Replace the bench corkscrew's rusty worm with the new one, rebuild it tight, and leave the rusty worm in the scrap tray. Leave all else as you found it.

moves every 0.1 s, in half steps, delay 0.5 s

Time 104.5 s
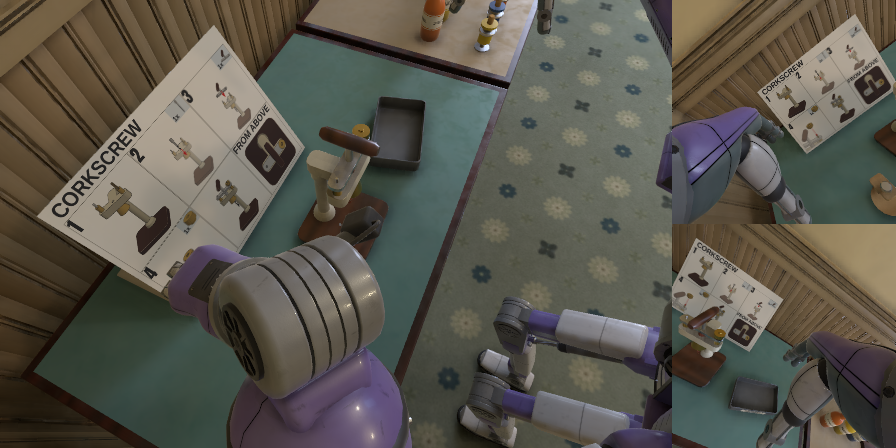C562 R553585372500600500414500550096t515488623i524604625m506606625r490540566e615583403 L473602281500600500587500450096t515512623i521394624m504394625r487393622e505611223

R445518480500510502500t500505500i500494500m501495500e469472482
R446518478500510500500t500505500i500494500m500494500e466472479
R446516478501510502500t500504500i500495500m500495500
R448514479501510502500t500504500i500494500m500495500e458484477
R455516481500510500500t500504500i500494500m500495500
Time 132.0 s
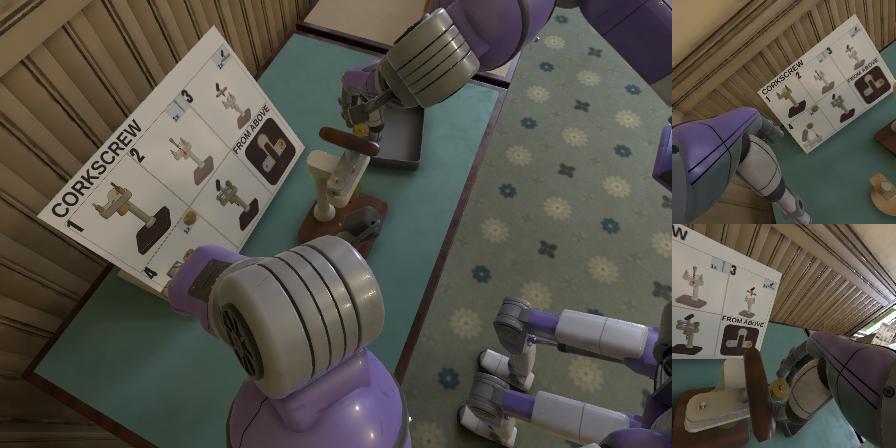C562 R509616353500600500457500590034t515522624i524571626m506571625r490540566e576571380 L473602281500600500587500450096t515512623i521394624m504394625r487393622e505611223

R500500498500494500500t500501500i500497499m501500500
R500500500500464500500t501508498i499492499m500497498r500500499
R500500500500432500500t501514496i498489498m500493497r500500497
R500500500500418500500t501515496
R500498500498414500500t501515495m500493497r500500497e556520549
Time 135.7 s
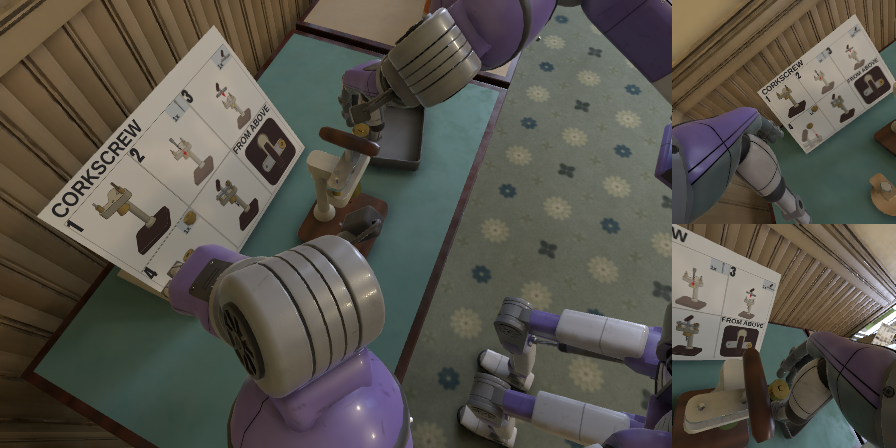C562 R508616353500600500457500590032t515523624i523570626m506571625r490540566e576570380 L473602281500600500587500450096t515512623i521394624m504394625r487393622e505611222

R500502498500494500500t500500499i500499499m500495500
R498500500500464500500t501508498i500493498m500498499
R498498500498432500500t501517496i499489497m500495497r500500498
R500498500498416500500t502522494i498487496m500492496r500500497
R500498500500414502500m500491496r500500497
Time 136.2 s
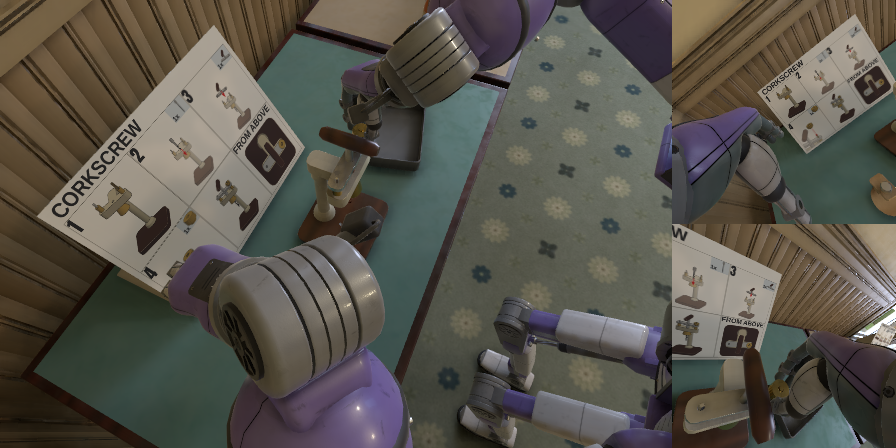C562 R508616353500600500457500590022t515528625i524565626m506564626r490540566e576570379 L473602281500600500587500450096t515512623i521394624m504394625r487393622e505611222

R500498500500414502500t502523493i497486496m500490496r500500497
R500496498500420500500r500500497
R500496498500450500500r500500497
Rm500490495r500501497
hold
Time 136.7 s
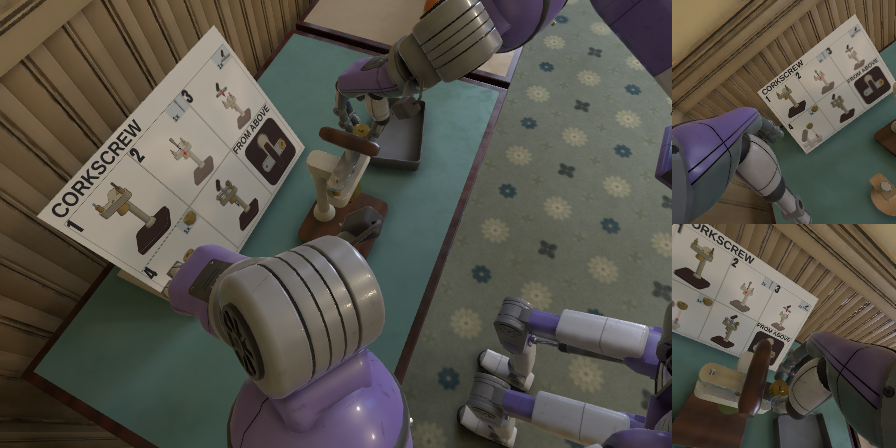C562 R508616353500600500414500551018t515530624i524563626m506563625r490540563e587575390 L473602281500600500587500450096t515512623i521394624m504394625r487393622e505611222

Rr500501498
Rt501517495i499489497m500492497
Rt500506499i500496499m500497499r500499500
Rt500499500i500501500m500501500r500499501
Rt500499500i499502500m500501500r500500501
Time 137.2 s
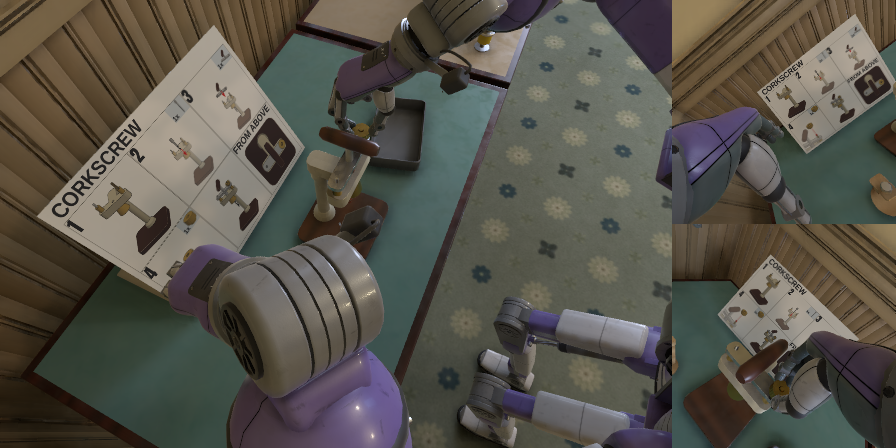C562 R508616353500600500401500514018t515530625i524563626m506563625r490541558e592579395 L473602281500600500587500450096t515512623i521394624m504394625r487393622e505611222

Rt500499500i499502500m500502500
Rt501498500i499502500m500502500
Rt501495499i500506499m500505499r500500501
Rt500494499i500506499m500507499r500499504
Rt500496500m500504500r500499506
Ri500501500
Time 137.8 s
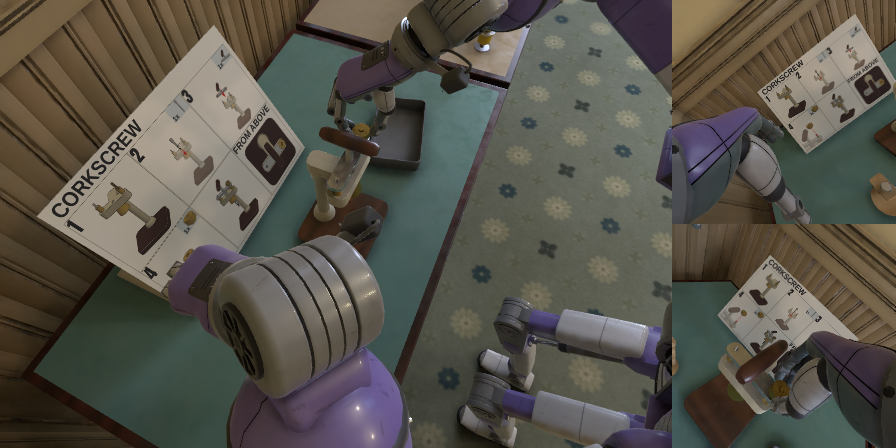C562 R508616353500600500401500514023t514528625i524565626m506565626r490541558e592579394 L473602281500600500587500450096t515512623i521394624m504394625r487393622e505611222

R500500500500506500500r500500503
R500502500500536500500t500501500r500500502e487480486
R500502500500568500500
R500502500500584500500
R500502502500586500500
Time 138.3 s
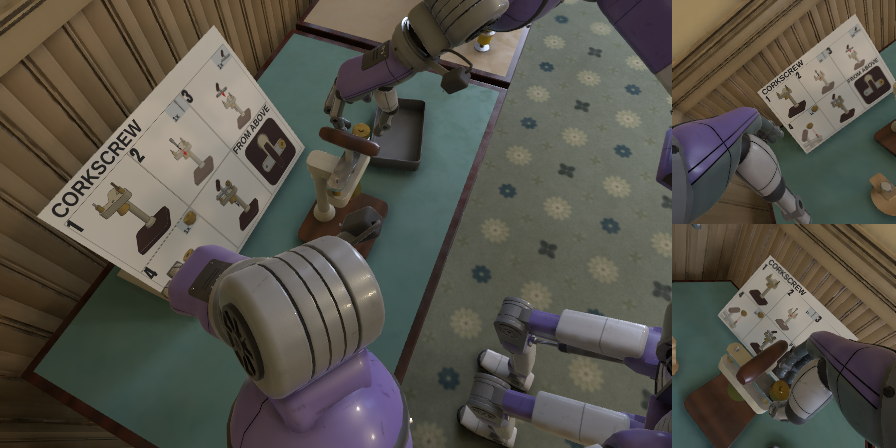C562 R508616353500600500401500515035t515522624i524572625m506572625r490540563e592579394 L473602281500600500587500450096t515512623i521394624m504394625r487393622e505611222

R500502502502588500500
R500502500502580500500
R500500500502550500500
R500500500500520498500
hold
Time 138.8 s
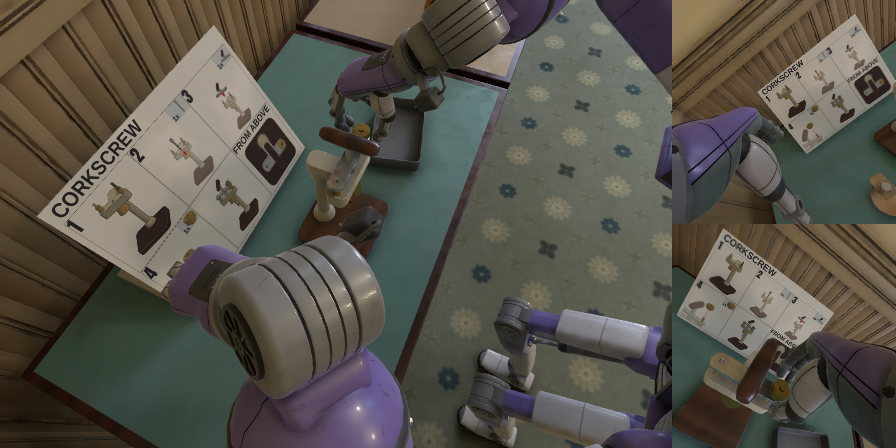C562 R508616353500600499421500561034t515522625i524572626m506572626r490540566e584573387 L473602281500600500587500450096t515512623i521394624m504394625r487393622e505611222

R500500500t500503500i500497500m500497500
Rt500506500i500494500m500495500
Ri500494500m500494500
Rt500505500i500494500m500494500
Rt500505500i500494500m500494500
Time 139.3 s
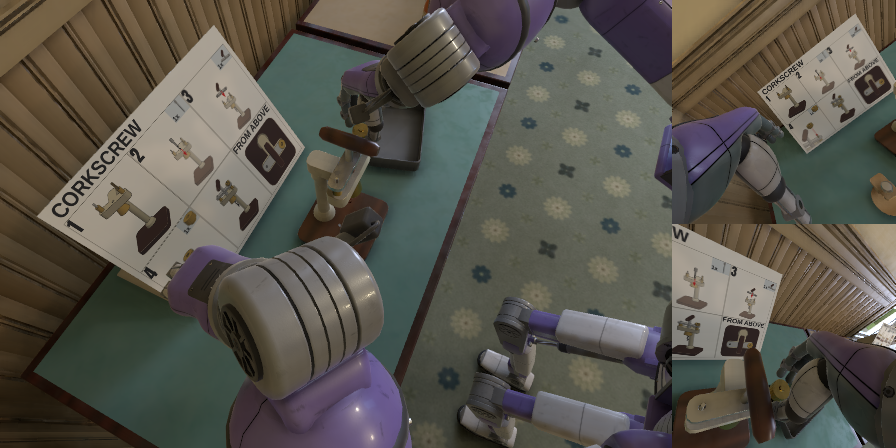C562 R508616353500600500457500590034t515522625i524572626m506572626r490540566e576571380 L473602281500600500587500450096t515512623i521394624m504394625r487393622e505611222

Rt500500499i500499500m500494500
Rt500505499i499496499m500498499
Rt501514496i499493497m500495497r500500498
Rt501517495i499491497m499494496r500500497
Rm499493497r500500497
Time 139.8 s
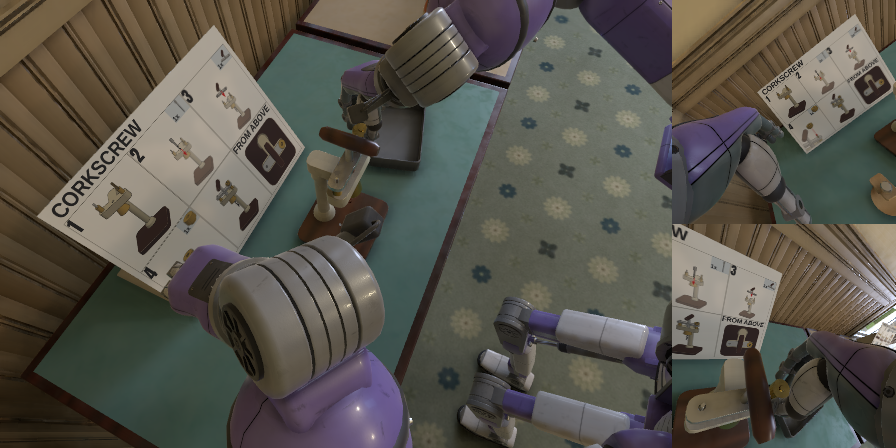C562 R508616353500600500457500590022t515528625i524565626m506564626r490540566e576571380 L473602281500600500587500450096t515512623i521394624m504394625r487393622e505611222

R500500500500494500500i498491498r500500497
R500498500500464500500r500500497e526498521
R500498500500432500500r500500497
R500498500500416500500
R500498500500414502500t501517495i499489497m500492497r500501497
R500498500498412501500t502519494i499488496m500491496
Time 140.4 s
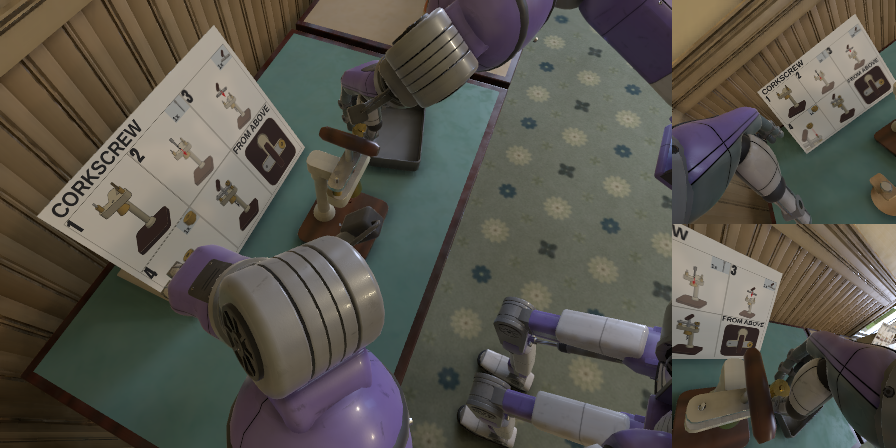C562 R508617353500600500455500589019t515530624i524564626m506563625r490540562e576571380 L473602281500600500587500450096t515512623i521394624m504394625r487393622e505611222

R500496500500418500500t502521493i498488496m500490496r500501498
R500496500500450500500r500501499
Rr500501499
Ri498488496r500501499
hold
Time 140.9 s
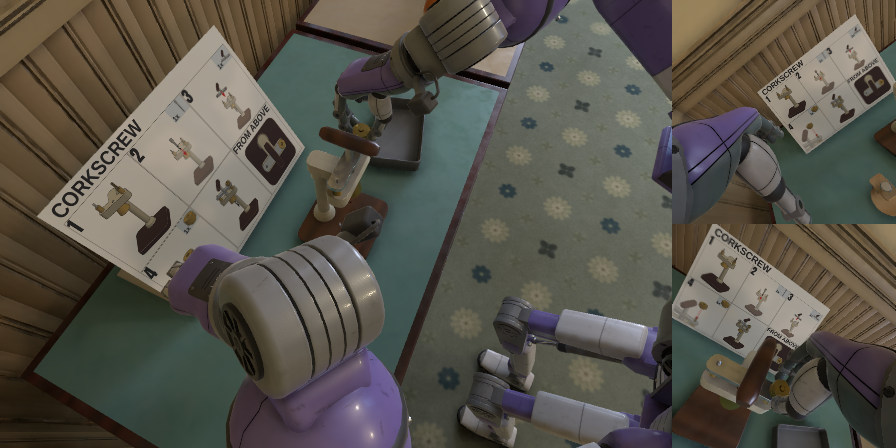C562 R508616353500600500407500536018t515530624i524564626m505563625r490541558e590577392 L473602281500600500587500450096t515512623i521394624m504394625r487393622e505611223

Rt501516495i499491497m500493497
Rt500506499i499497499m500498499
Rt500499500i500501500m500501500
Rt500499500i500501500m500501500
Rt500498500i500501500m500501500
Rt500498500i500502500m500502500
Rt500495500i500506500m500506500r500499502
Rm500507500r500499505
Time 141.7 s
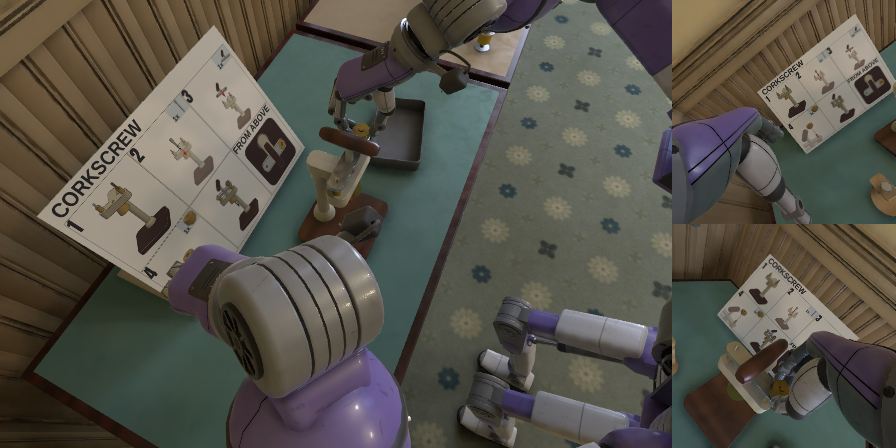C562 R508616353500600500401500515020t515529624i524564626m505563625r490543556e592579394 L473602281500600500587500450096t515512623i521394624m504394625r487393622e505611223

Rm501505500r500499505
Rr500499506
R500500500500506500500r500499505e500490498
R500502498500536500500
R500502498500568500500r500500502
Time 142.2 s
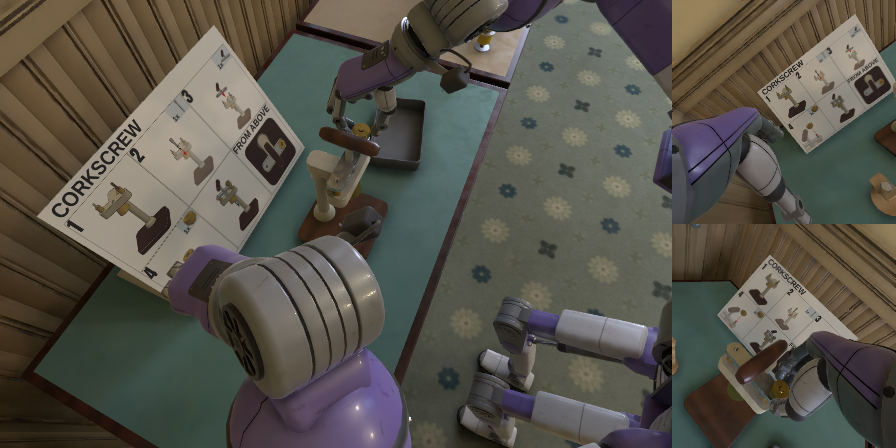C562 R508616353500600500401500515030t515524625i524569626m505569626r490542557e592579394 L473602281500600500587500450096t515512623i521394624m504394625r487393622e505611223

R499502498500584500500
R498500500500586500500
R500502500502586500500
R500502502502582500500
R500500500502550499500
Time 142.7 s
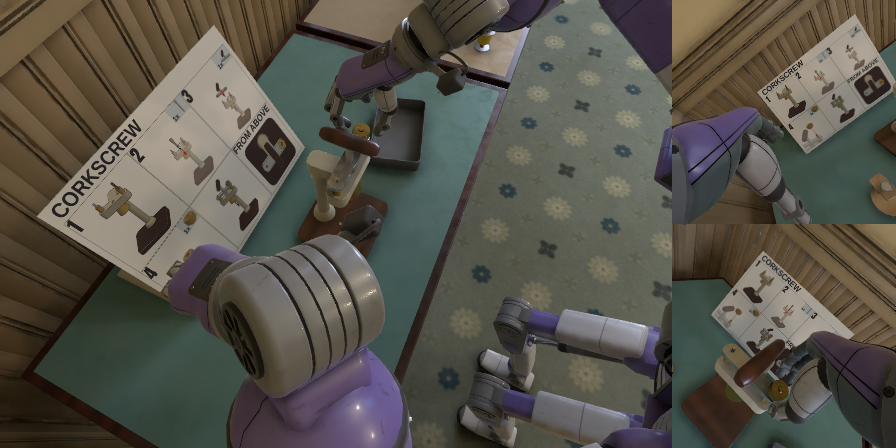C562 R508616353500600500406500533034t515523624i524572626m506572626r490540565e589575391 L473602281500600500587500450096t515512623i521394624m504394625r487393622e505611223

R500500500500516498500
R500500500500504500500
Rt500503500i500495500m500497500
Rt500505500i500493500m500494500
Rt500505500i500493500
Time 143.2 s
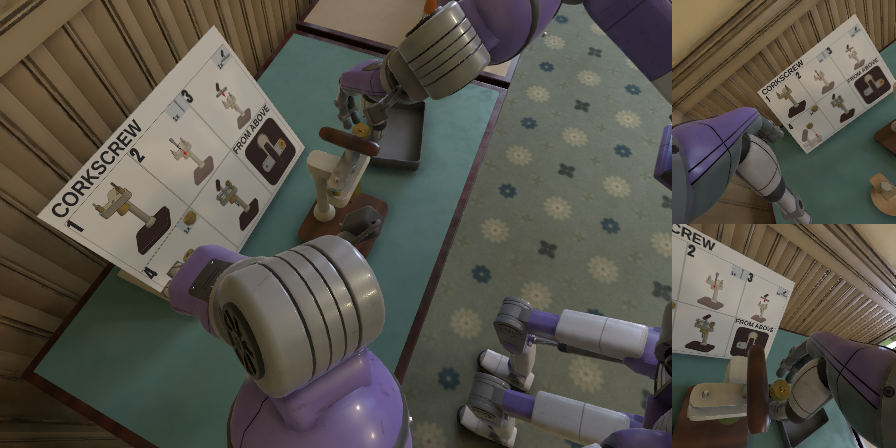C562 R508616353499600500454500589034t515522624i524572626m506572626r490540566e576571380 L473602281500600500587500450096t515512623i521394624m504394625r487393622e505611223

Rt500505500i500493500m500494500
Rt500504500i500493499m500494500
Rt499500500i499498499m500497500
Rt500508498i498494498m500497498r500500499
Rt501516495i498490497m499493496r500500497
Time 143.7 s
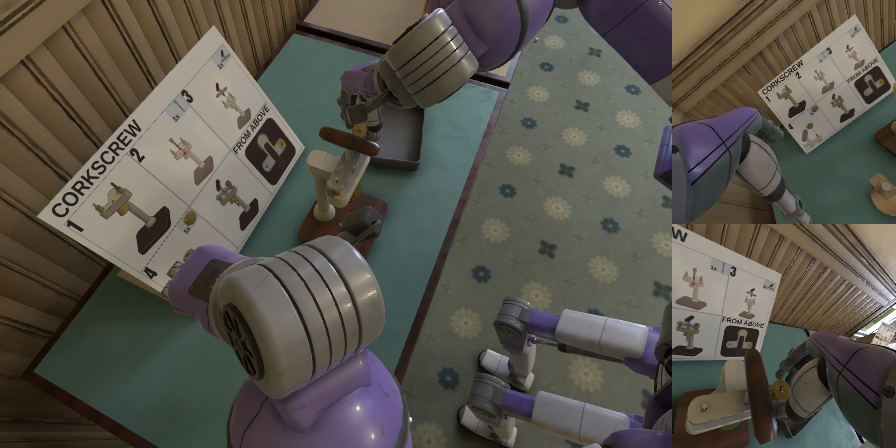C562 R508616352500600500457500590026t515526624i524566626m506568626r490540566e576571379 L473602281500600500587500450096t515512623i521394624m504394625r487393622e505611223

R502500499500494500500t502522493i498487496m499490496
R502500500500464500500t502521493r500500497e525498523
R502500500500430500500i498486495m500490496r500500497
R502498500500414500500
R500498500500414500500r500500497
R500496500500414500500
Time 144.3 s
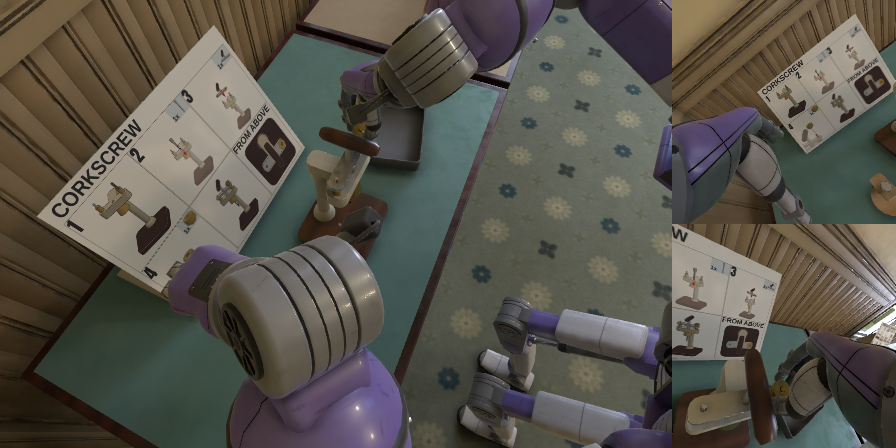C562 R508616353500600500455500590019t515530624i524563626m506564625r490541563e576571380 L473602281500600500587500450096t515512623i521394624m504394625r487393622e505611223

R500496500498420500500i497487496r500501497
R500496500498450501500
R500496500500480502500
Rt502521493r500501499
hold
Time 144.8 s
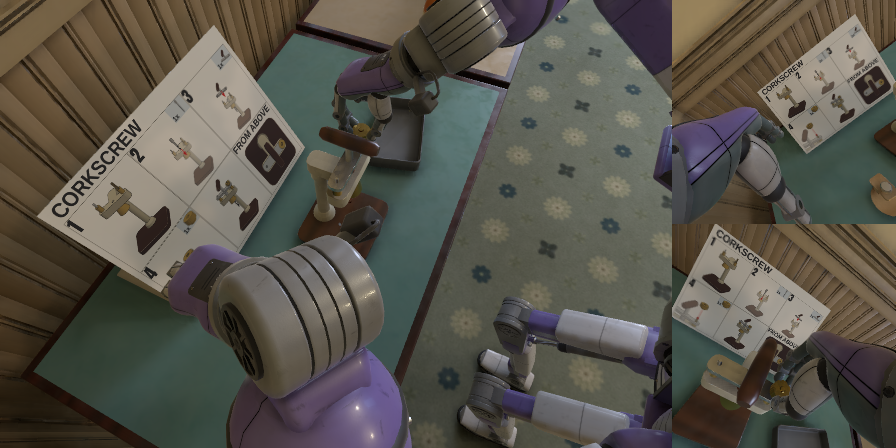C562 R508616353500600501407500536018t515530624i525562626m506563625r490541559e589576392 L473602281500600500587500450096t515512623i521394624m504394625r487393622e505611223

Rt501516495i498490497m500493497
Rt500506499i499497499m500498499
Rt500499500i500501500m500501500r500499501
Rt500499500i500501500m500501500
Rt500499500i500502500m500502500
Rt500498500i500502500m500502500
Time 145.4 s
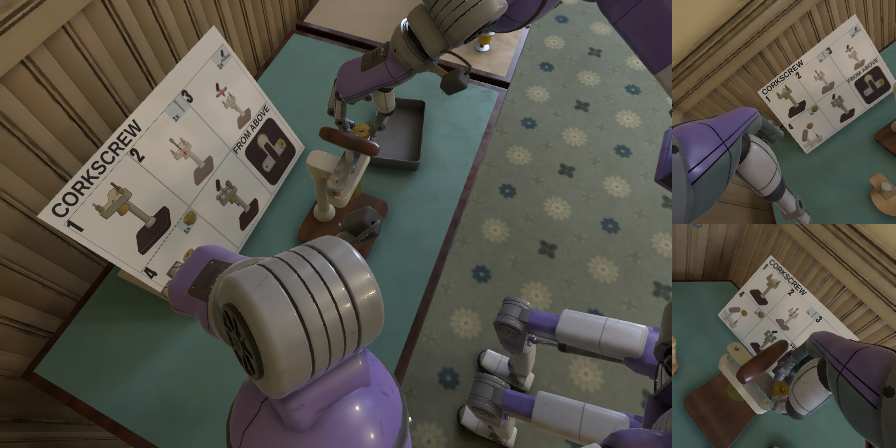C562 R508616353500600500401500514019t515529624i524563626m506564625r490542556e592579394 L473602281500600500587500450096t515512623i521394624m504394625r487393622e505611223

Rt500495500i500506500m500505500r500500501
Rt500494500i500507500m500505500r500499504
Rt500497500r500499506
Ri499502499r500499506
Rr500500504
hold
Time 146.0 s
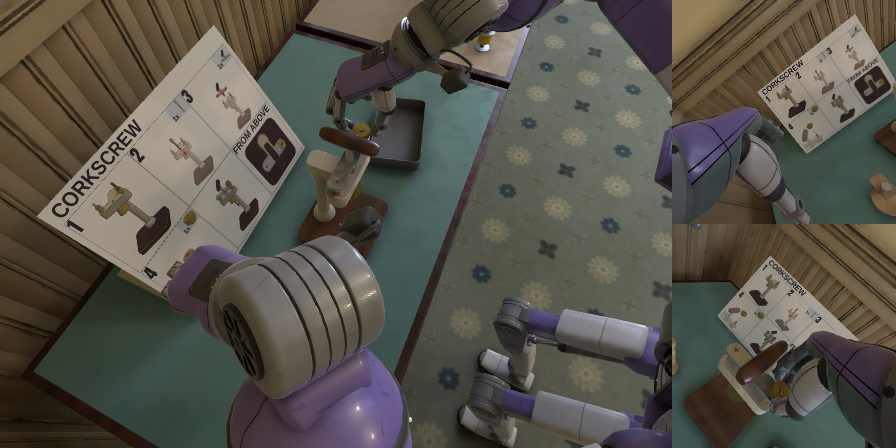C562 R508616353500600500401500514027t515525625i525567626m506567625r490541558e592579394 L473602281500600500587500450096t515512623i521394624m504394625r487393622e505611223

R500500500500506500500r500500501
R500500500500536500500r500500501
R500500498500568500500e468468469
R500502498500582500500
R500502500500588500500
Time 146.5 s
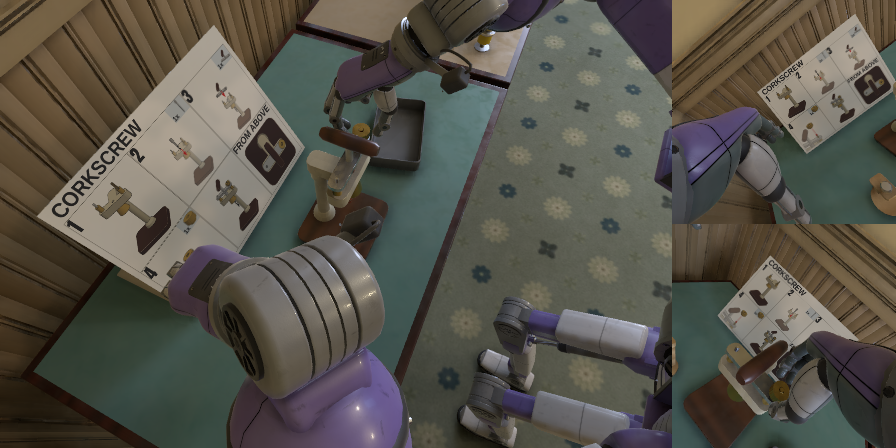C562 R508616353500600500401500514034t515522625i524572625m506571625r490540565e592579394 L473602281500600500587500450096t515512623i521394624m504394625r487393622e505611223

R500500500500590500500
R500502500502580500500
R500500500502548499500
R500500500500518498500
hold
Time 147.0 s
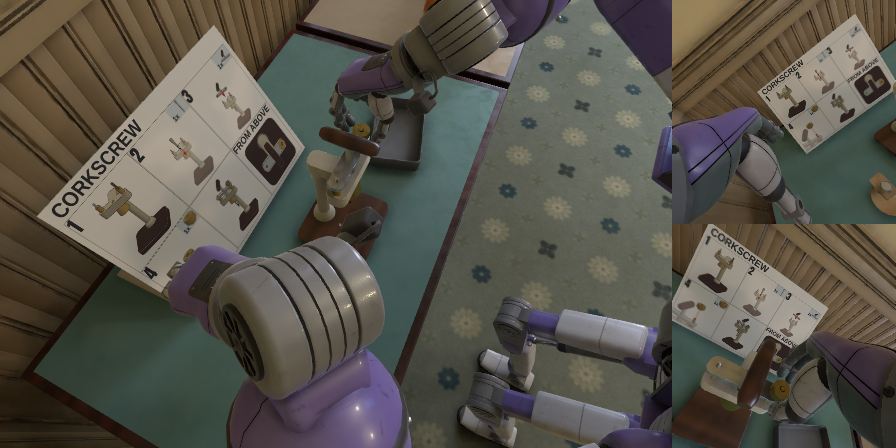C562 R508616352500600500426500567034t515522625i524572625m506571625r490540566e584573386 L473602281500600500587500450096t515512623i521394624m504394625r487393622e505611223

Rt500504500i500498500m500497500
Rt500506500i500496500m500495500
Rt500506500i500496500m500495500
Rt500505500i500496500m500495500
Rt500505500i500496500m500495500
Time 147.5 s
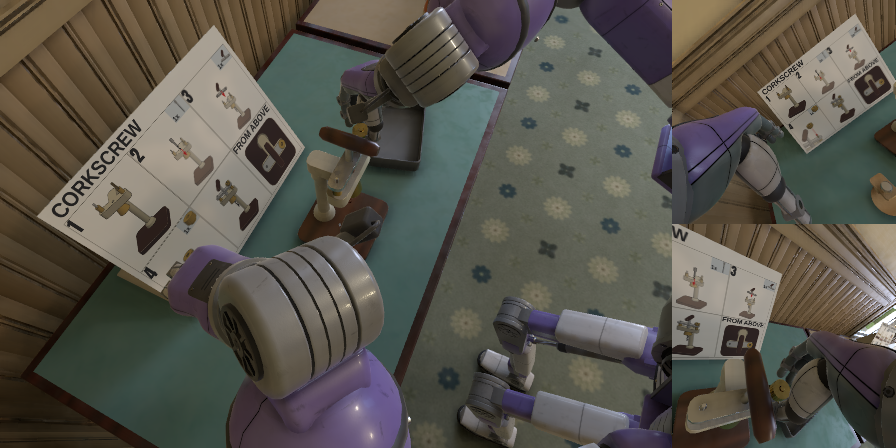C562 R508616353500600500457500590034t515522625i524572625m506571625r490540566e576571379 L473602281500600500587500450096t515512623i521394624m504394625r487393622e505611223

Rt500500499i500496500m500499499
R500500500500494500500i500498500m500500499
R500500500500464500500t501510497i500497499m500495498r500500499
R500500500500432500500t501518495i499494498m500491497r500500497
R502498500500416500500t501520495i499492498m500489497e555514553
R500498500500412500500t501520494m500489496r500500497
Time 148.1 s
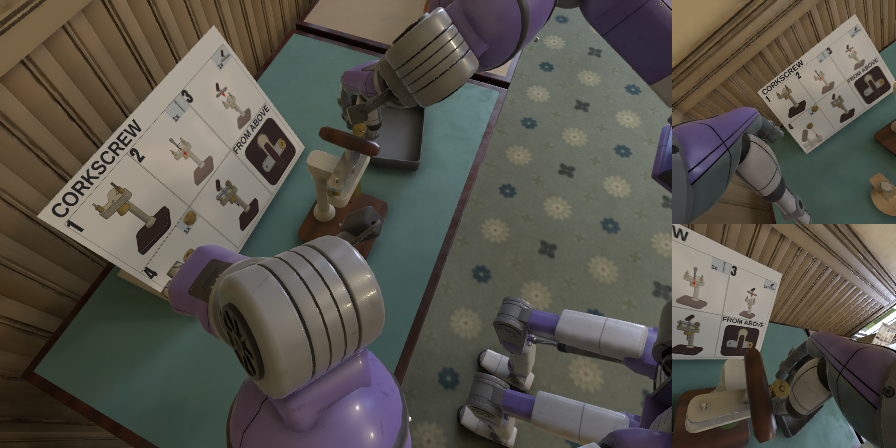C562 R508616353500600500457500590022t515529625i524566625m506565626r490540566e576571379 L473602281500600500587500450096t515512623i521394624m504394625r487393622e505611223

R500498500498414500500t501521493i498490497m499488495r500500497
R500498500498418501500
R500498500500450502500r500500497
R500498500500484502500i499491497
Rt501518494i499492497m501491496r500501497
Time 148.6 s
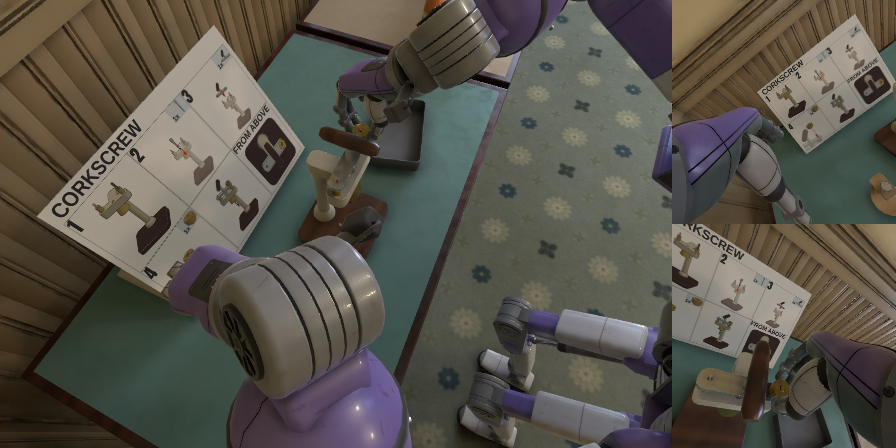C562 R508616353501600501418500558019t516530624i524565625m506564626r490540563e587574389 L473602281500600500587500450096t515512623i521394624m504394625r487393622e505611223

Rt500515496i499494498m501492497
Rt500512497i499495499m500494498
Rt500504499i500498500m499497499r500499501
Rt500500499i500501500m499500500
Rt500499500m500501500
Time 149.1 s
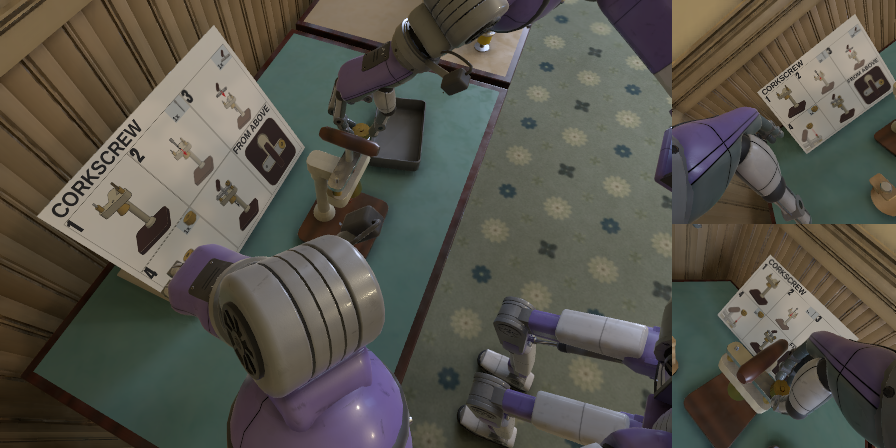C562 R508616353500600500401499514019t515530624i523564625m505564625r490540559e593579395 L473602281500600500587500450096t515512623i521394624m504394625r487393622e505611223

Rt500499500i500502500m500502500
Rt500498500i500502500m500502500
Rt500495500i500505500m500506499r500500502
Ri500504500r500500504
R500500500m501503500r500500505
Rr500500505
R500500500500506500500
R500500500500536498500r500500502
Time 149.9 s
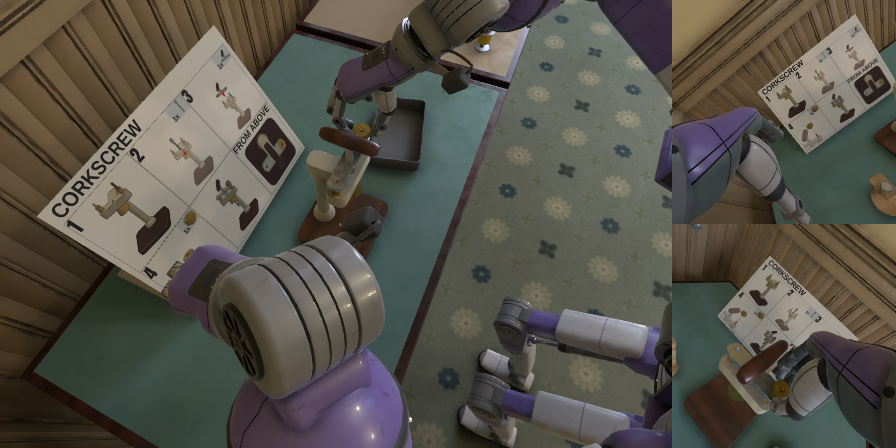C562 R508616352499600500401499514026t515527624i524567625m505567626r490540558e593579395 L473602281500600500587500450096t515512623i521394624m504394625r487393622e505611223

R500502500500568498500e467468469
R500502498500582500500
R500500500502586500500
R500500500502588500500
R500502500500582500500
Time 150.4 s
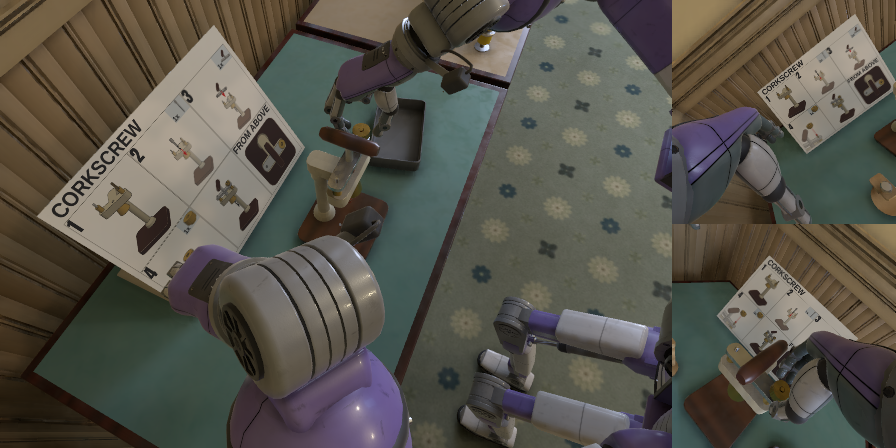C562 R508616353500600500402500520033t515523624i524571625m506571625r490540565e591577393 L473602281500600500587500450096t515512623i521394624m504394625r487393622e505611223

R500502498500552500500
hold
hold
R500500500502500500500t500503500i500497500m500497500
R498500500t500505500i500495500m500495500
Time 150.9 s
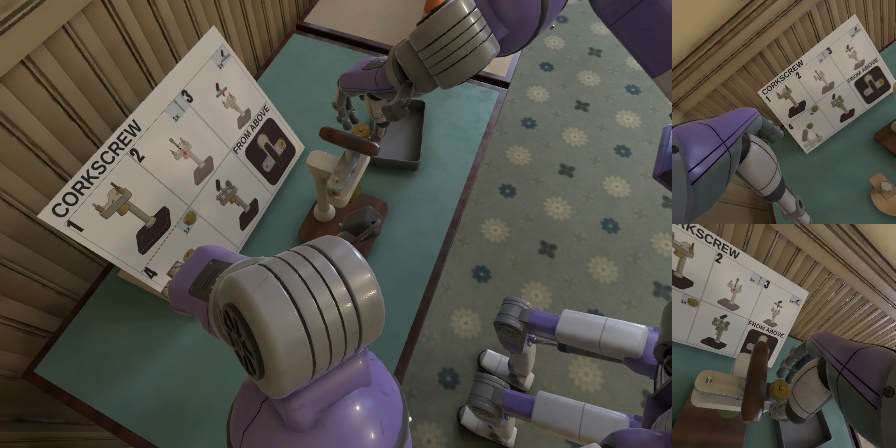C562 R508616353500600500443500582033t515523624i524571625m506571625r490540566e578571381 L473602281500600500587500450096t515512623i521394624m504394625r487393622e505611223

Rt500505500i500495500m500495500
Rt500505500i500495500m500495500
Rt500504500i500495500m500495500
Rt500500499i500499500m500499500
Rt501508498i499496499m500496498r500500499
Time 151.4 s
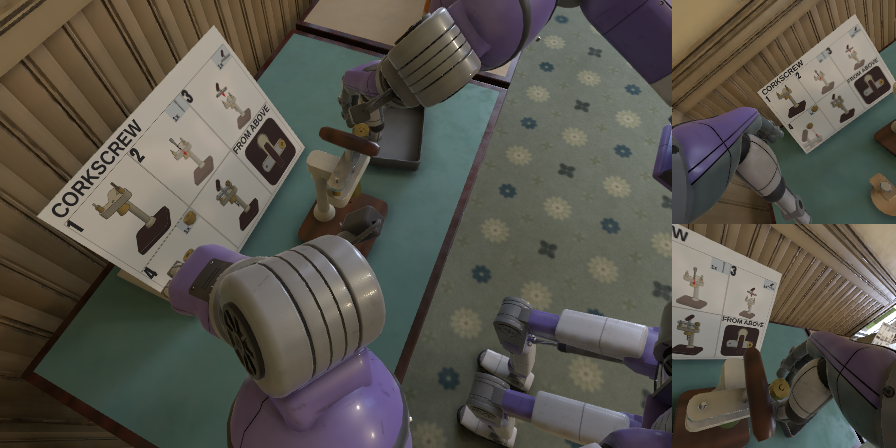C562 R508616352500600500457499590030t515524624i524569625m506570626r490540566e576571379 L473602281500600500587500450096t515512623i521394624m504394625r487393622e505611223

Rt501516495i499492497m500493496r500500497
R500500500500494500500t502521493i498489496m500490495
R500498500500464500500t501514496i499493497m500494497r500500497
R500496500498432500500i499493498r500500497
R500496500498416500500e555514551
R500496500500414500500t502514496i499492498m499493498r500500497
R500496500500412500500t502516495i498491497m499492497
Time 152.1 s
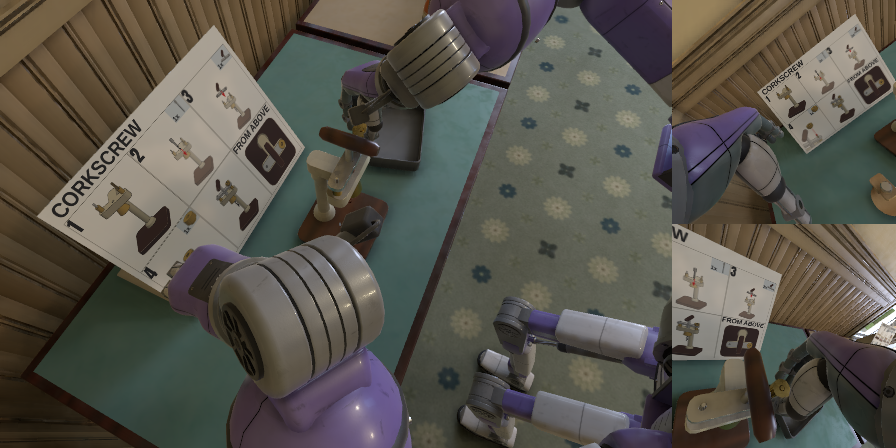C562 R508616353500600500456499590020t515530624i524565625m506564625r490540564e577571380 L473602281500600500587500450096t515512623i521394624m504394625r487393622e505611223

R500496500500420500500t502518494i498489497m500491497r500501497
R500494500500448502500t502519494
hold
Rr500501499
R500496498
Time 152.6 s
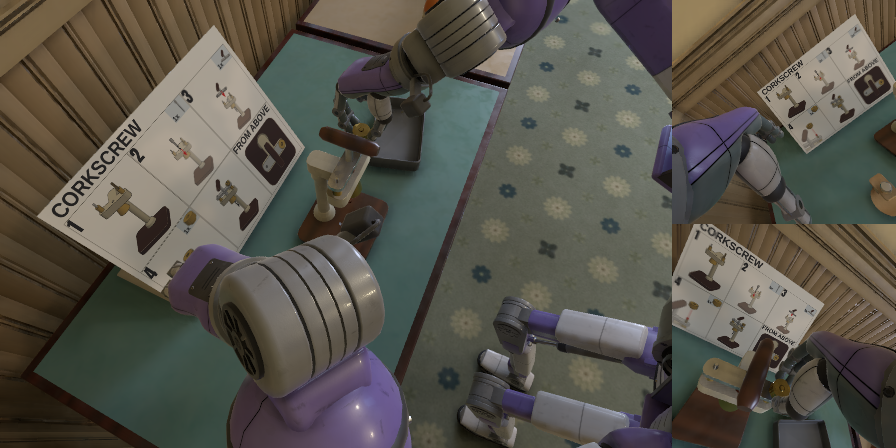C562 R508616353500600500410500544020t515530624i524565625m506564625r490540559e590576392 L473602281500600500587500450096t515512623i521394624m504394625r487393622e505611223

Rt502515496i499492498m500494498
Rt501505499i500497499m500498499
Rt500499500i500501500m500501500r500499501
Rt500499500i500501500m500501500
Rt500499500i500502500m500501500
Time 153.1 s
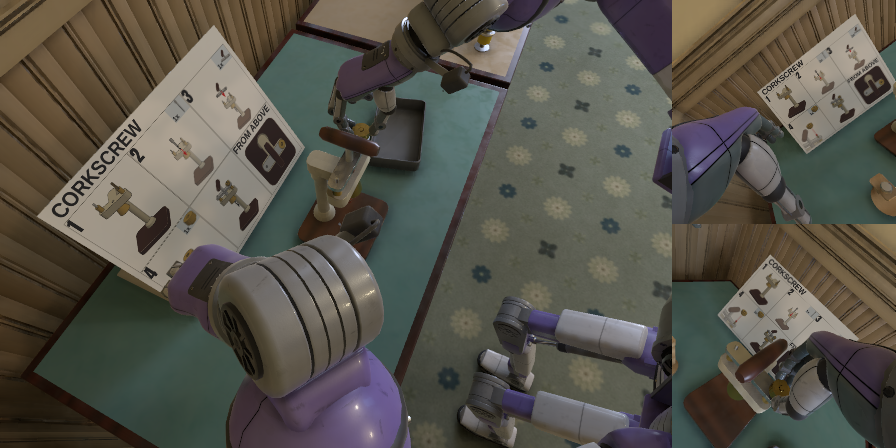C562 R508616353500600500401500514020t515530624i524565625m506564625r490542556e593579395 L473602281500600500587500450096t515512623i521394624m504394625r487393622e505611223

Rt500498500i500502500m500502500
Rt500495500i500505500m500505500r500500501
Ri500504500r500499505
Rr500499506
Rr500500506
R500500500500506500500
R500502500500536500500r500500502
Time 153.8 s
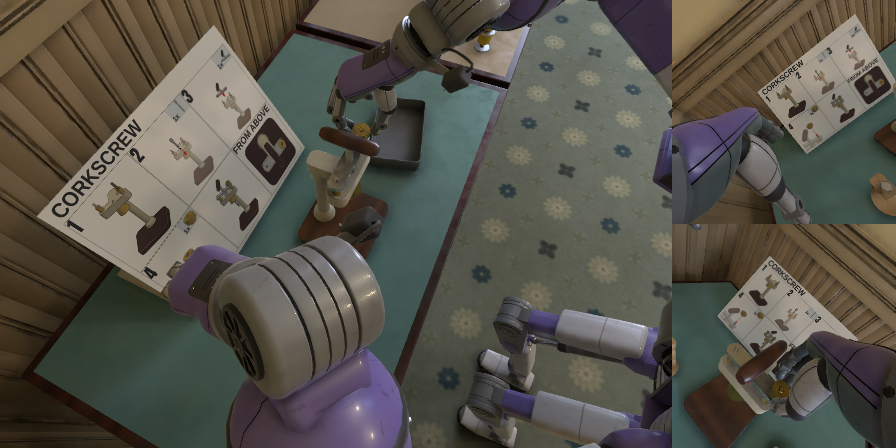C562 R508615353500600500401500515026t515527624i524568626m506567626r490541557e593579394 L473602281500600500587500450096t515512623i521394624m504394625r487393622e505611223

R500502500500568500500
R499502498500582500500r500500501e455464458
R498500500500586500500
R500500500500588500500
R500502500502582499500
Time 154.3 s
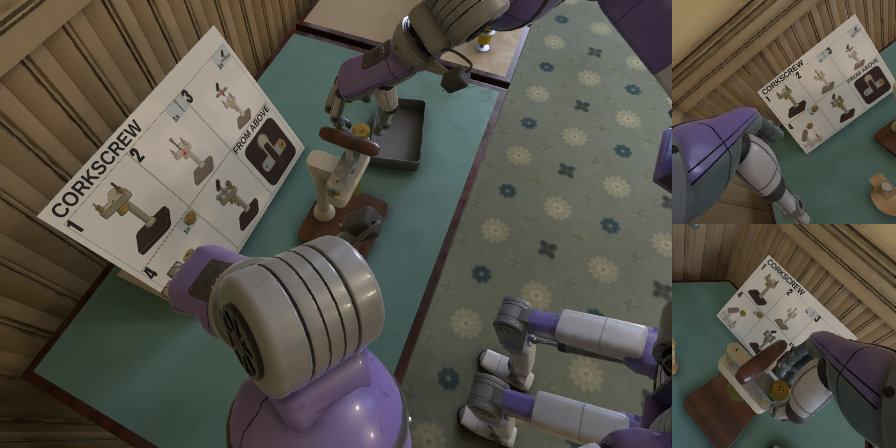C562 R508616353500600500402500520033t515523624i524571626m506571626r490540565e591577393 L473602281500600500587500450096t515512623i521394624m504394625r487393622e505611223

R500502500502552499500
hold
hold
R500500500500500500500t500503500i500497500m500496500
Rt500505500i500494500m500494500
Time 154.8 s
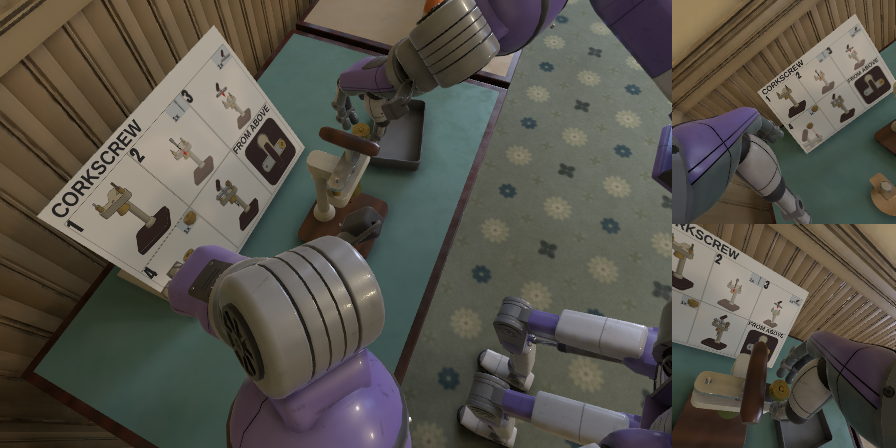C562 R508616353500600499444500583033t515523624i524571626m506571626r490540566e578571381 L473602281500600500587500450096t515512623i521394624m504394625r487393622e505611223

Rm500494500
Rt500504500i500494500m500494500
Rt500504500i500494500m500494500
Rt500501500i500499500m500498499
Rt501508497i499496498m500496497r500500499
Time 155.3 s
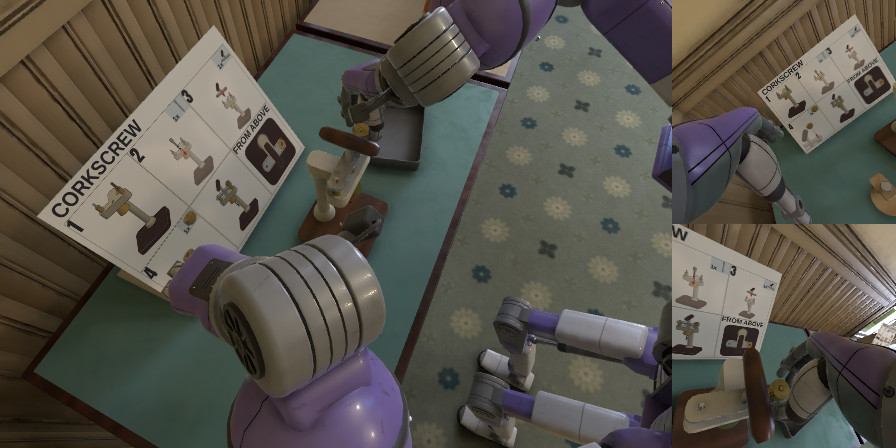C562 R508616353500600500457500590030t515524624i524570626m506569626r490540566e577570379 L473602281500600500587500450096t515512623i521394624m504394625r487393622e505611223

Rt502517495i498492497m500492496r500500497
R500500500500494500500t502521493i498489496m499489495
R500498500500464500500r500500497
R500496500500432500500i499489497r500500497
R500496500500418500500m500490496
R500496500500414500500r500500497
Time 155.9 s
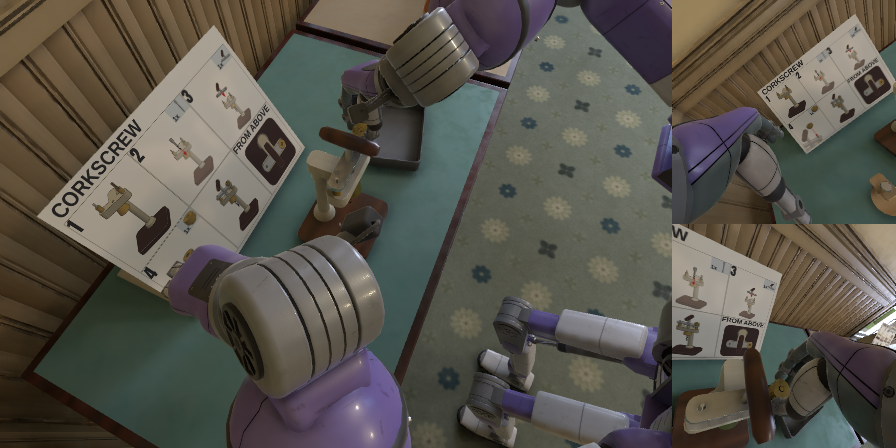C562 R508616353500600500457500590020t515529624i524564625m507563625r490540565e577570379 L473602281500600500587500450096t515512623i521394624m504394625r487393622e505611223

R500494498500414500500e551524544
R502494499498420501500r500501497
R502494500498450501500
hold
R500494498t500519494r500501499
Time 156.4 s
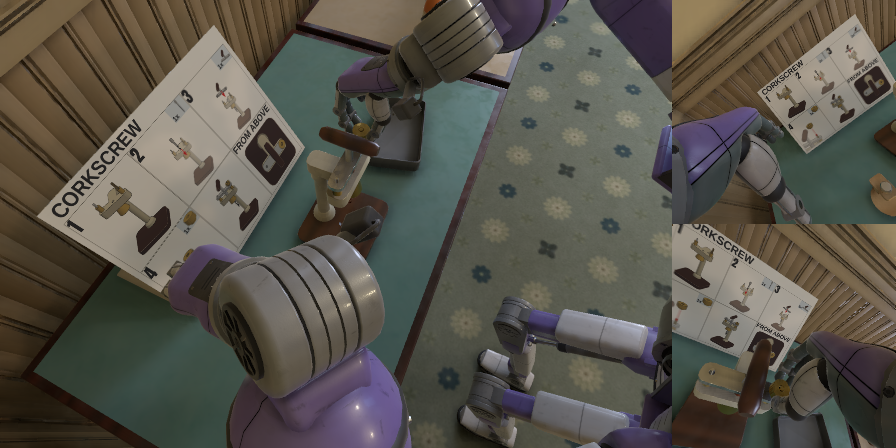C562 R508616353501600501414500551018t516530624i524564625m506562625r490540560e587575390 L473602281500600500587500450096t515512623i521394624m504394625r487393622e505611223

hold
Rt500515496i498492498m500492497
Rt500505499i499497499m500497499
Rt500499500i500501500m500501500r500499501
Ri500501500
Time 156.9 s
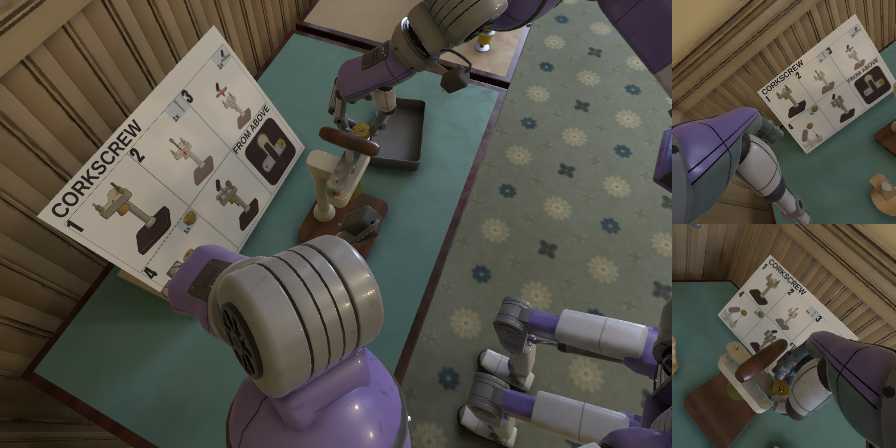C562 R508616353500600500401500514018t516530624i525564625m506563625r490542557e593579395 L473602281500600500587500450096t515512623i521394624m504394625r487393622e505611223

Rt501499500i500502500m500501500
Rt501498500i500502500m500502500
Rt500494500i500505500m500506499r500500501
Ri500505500m500507499r500499504
Rm500504500r500499506
Rt500499500r500499506
